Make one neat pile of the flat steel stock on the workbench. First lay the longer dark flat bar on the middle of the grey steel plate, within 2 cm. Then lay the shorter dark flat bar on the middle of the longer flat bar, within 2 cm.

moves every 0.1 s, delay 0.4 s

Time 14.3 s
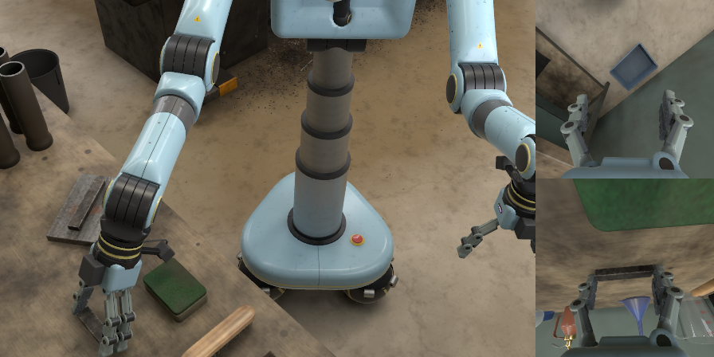C546 R432692361466585460569494428083e466639462 L599688392500600500600500497104e601658467

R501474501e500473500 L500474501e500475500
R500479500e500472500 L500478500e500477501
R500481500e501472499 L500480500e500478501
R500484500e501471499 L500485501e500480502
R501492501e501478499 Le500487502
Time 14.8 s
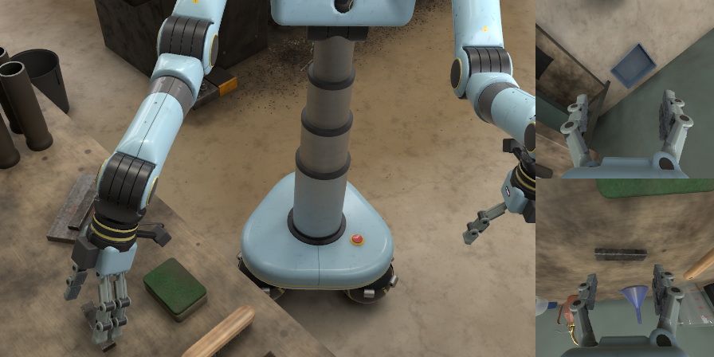C546 R432681361466585459569494428084e466630462 L599678392500600500600500497104e601649467

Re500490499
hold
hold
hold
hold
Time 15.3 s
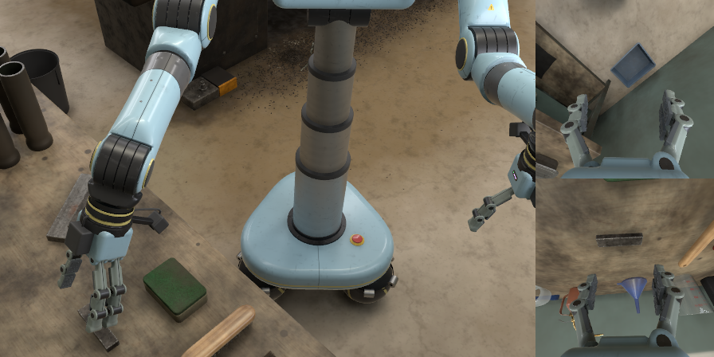C546 R432674361465585459569494428084e466616462 L599671392500600500600500497104e601638467

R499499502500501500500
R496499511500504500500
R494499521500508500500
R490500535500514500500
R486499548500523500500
